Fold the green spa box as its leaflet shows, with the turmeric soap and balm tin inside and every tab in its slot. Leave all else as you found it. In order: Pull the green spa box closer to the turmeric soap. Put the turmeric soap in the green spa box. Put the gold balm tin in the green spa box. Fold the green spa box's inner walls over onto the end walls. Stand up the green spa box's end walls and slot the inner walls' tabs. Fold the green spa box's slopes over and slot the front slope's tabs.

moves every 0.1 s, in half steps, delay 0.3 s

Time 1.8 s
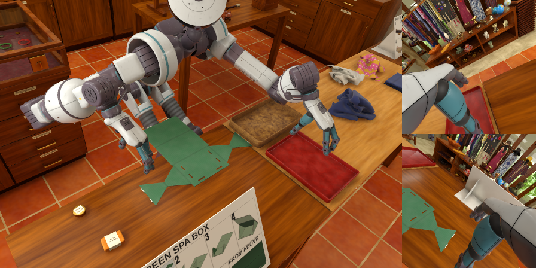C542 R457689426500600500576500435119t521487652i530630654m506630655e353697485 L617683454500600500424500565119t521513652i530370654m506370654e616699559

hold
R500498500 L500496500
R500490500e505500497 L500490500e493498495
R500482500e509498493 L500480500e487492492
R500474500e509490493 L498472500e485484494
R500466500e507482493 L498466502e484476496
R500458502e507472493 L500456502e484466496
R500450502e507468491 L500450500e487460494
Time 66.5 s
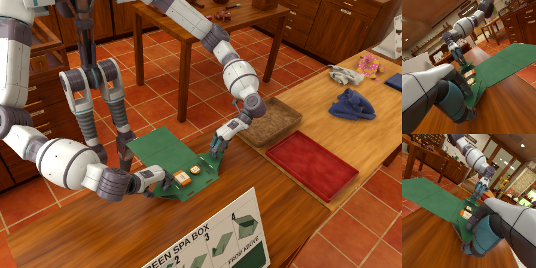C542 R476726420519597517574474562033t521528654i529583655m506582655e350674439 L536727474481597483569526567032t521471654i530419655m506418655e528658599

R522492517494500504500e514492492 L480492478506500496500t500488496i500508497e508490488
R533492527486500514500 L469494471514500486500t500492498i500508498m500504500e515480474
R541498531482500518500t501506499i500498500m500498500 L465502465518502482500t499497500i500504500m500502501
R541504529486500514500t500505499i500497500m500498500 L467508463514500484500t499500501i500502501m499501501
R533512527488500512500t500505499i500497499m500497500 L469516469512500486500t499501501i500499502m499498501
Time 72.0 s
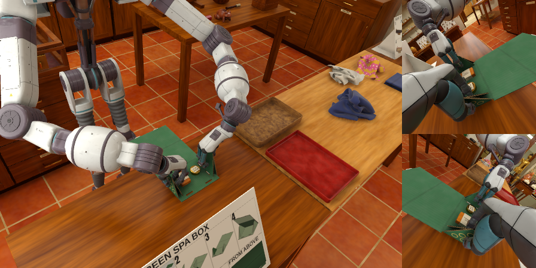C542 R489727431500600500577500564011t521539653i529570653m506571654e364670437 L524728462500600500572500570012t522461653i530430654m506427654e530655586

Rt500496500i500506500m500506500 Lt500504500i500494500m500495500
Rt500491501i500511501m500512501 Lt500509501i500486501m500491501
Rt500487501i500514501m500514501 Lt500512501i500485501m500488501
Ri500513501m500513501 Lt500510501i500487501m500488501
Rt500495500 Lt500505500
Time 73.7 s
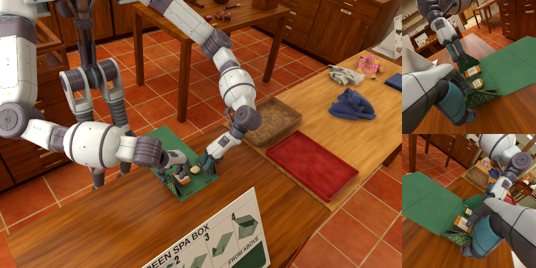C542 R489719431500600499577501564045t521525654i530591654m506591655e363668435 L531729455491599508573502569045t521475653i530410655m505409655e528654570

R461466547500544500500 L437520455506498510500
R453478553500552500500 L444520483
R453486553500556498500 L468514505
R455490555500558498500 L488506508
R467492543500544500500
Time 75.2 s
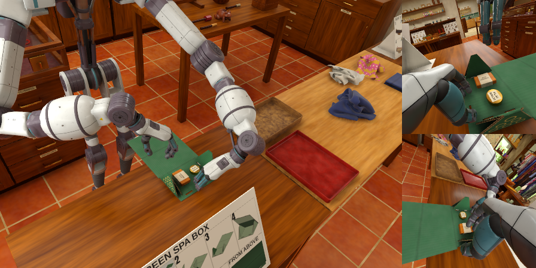C542 R475706448500600499600500507045t521525654i530591654m506591655e338674441 L522733440475595518572506569045t521475653i530410655m506409654e517654543

L500508500
L500518500m499498501
R500500500 L500520500
L498520502
hold
Lm499497502
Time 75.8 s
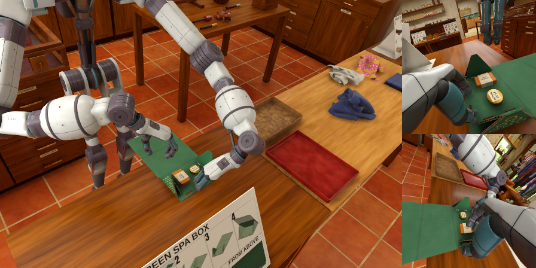C542 R475706448500600499600500507045t521525654i530591654m506591655e338674441 L522734439475595518572506569045t522475653i530410655m506410654e517654542

hold
hold
Rt500499500i499502501m500499499
Rt500491501i498512502m500488493 Lt499500501
Rt500477501i495521502m501470472
Rt500467499i493531499m502468454 Lm500496503
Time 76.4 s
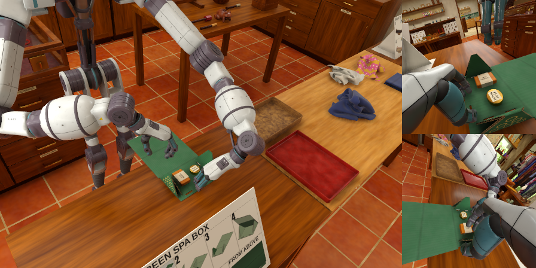C542 R474706449500600500600500507045t521525654i530591654m506591655e338675441 L522734439475595518573506569045t522475653i530410655m506410654e517654542

Rt501473498i494527496m503477450 L498520502502500502500
Rt500481497i496517496m502491470 Lt498500500
Rt500491498m500499485
Rm500500494
Lm499495503
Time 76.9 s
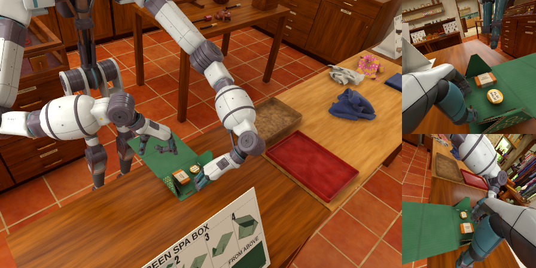C542 R474706449500600499600500507077t521492653i523625654m508555603e338675441 L522733439475595519573506569044t522475654i530410655m506410654e517654542

hold
R496506516500508500500t500503501i499496501 L498520504m499494503
R487516550500524498500t500507501i499493501
R480524576498534494500t500510501i500490501 Lt497500499m499494502
R478524585496538492500t500511501i500491500 L498518504m499493502
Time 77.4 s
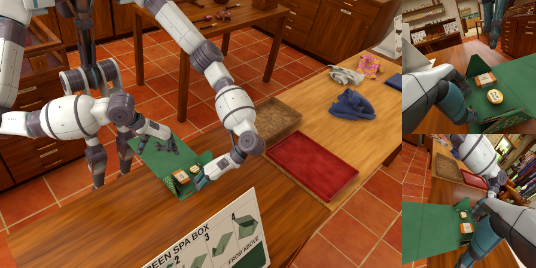C542 R474706449500600499600500506084t521486652i522628653m508554593e338675441 L522733439475595518572506569044t522475654i530410655m506410655e517654542

R478524583496540494500t500510500i500493499
R478524583496540494500t500510500i500494499
R478524581496540494500t500511500i500492500 Lt498500500
R478522579496540494500t500510499i500491496 L498518502
R480522578496540494500t501511493i501490490e492550606
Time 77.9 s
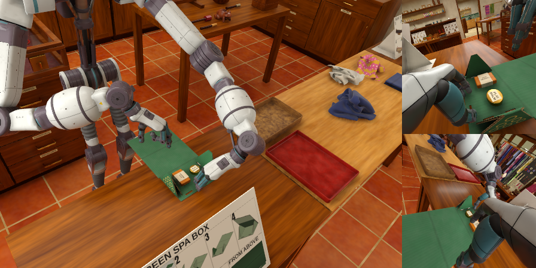C542 R469712469505600497597495474062t521501653i521612655m508554593e332687457 L522734440474595518572506569044t521474653i530410655m506410654e517654543

R480524582496538494500t502511487i502490486e494546610
R478526583496538494500t502510483i503491484e495542616 L498520502t498501501
R478528583496538496500t501505489i501496492e495536618 Lt499501501
R482528572496534496500t501504492i501499497e494524604
R485534556496526498500i500499498 Lm500494503
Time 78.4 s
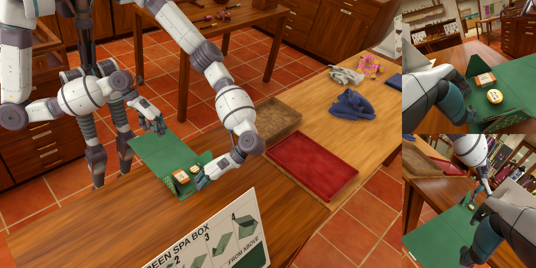C542 R464717490509599493581488442036t523519644i523596643m508554593e330701484 L522734440474595518572506569044t521474653i530410655m506409654e517654542

R487542538498516500500
R491544522498508500500t501500499 L496522500t499502500
R494542510t500500499
R494542504 Lt499502500
R496532502t499500500e488498494 Lt499502500m499493503
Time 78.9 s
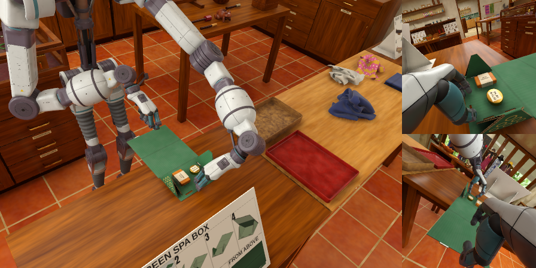C542 R459726506510599488564484425028t524524634i524592635m508554593e327707509 L522733439475595518572506569044t521474653i530410655m506409654e517654542

R498516500e494498492 L498522504
R502504498e498500498 Lm499492503
hold
L498520502
Lm498492503
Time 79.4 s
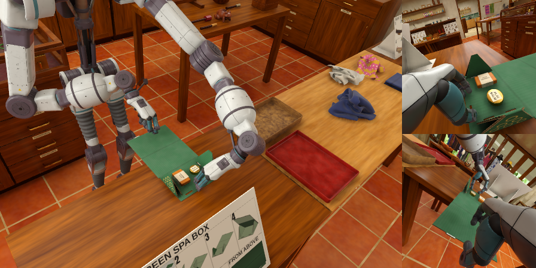C542 R458734507510599487564484425028t524524633i525592635m508554593e324707510 L522734439475595518572506569044t521475653i530410655m506410654e517654542

hold
R504502494
hold
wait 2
R500516500502500500500 Lt499503501
R498530500 Lm500493503
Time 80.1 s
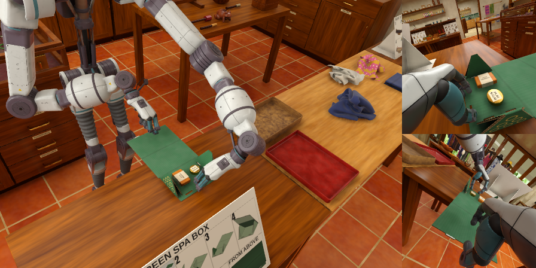C542 R458734506510599487564484425028t524524633i525592635m508554593e324707510 L522734439474595518572506569045t521474653i530410655m505409655e517654542

R498532500 Lt499503500m500493502
R502524498 Lt499503500
R504514496 L496520504
R506504494 L496520504
R506500496
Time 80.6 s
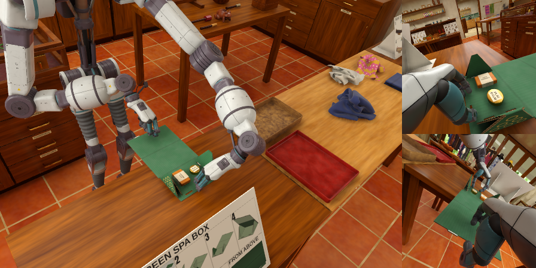C542 R458738507510599488564485425028t524524633i525592635m508554593e323706510 L522733439475595518572506569045t522474654i530410655m506409655e517654542

Lm500494502
L496522504
hold
hold
hold
hold
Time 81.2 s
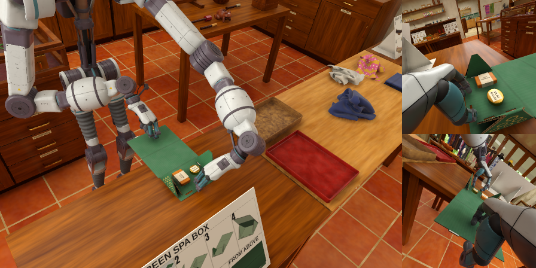C542 R459740506510599488564484425028t524524633i525592635m508554593e323706510 L522734439475595518572506569045t522475653i530410655m506408654e517654542

R500502500 Lt498503500
Lm500495503
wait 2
R504500496
R506500494 Lm499494503
R508500492
R510502490 Lt497502501
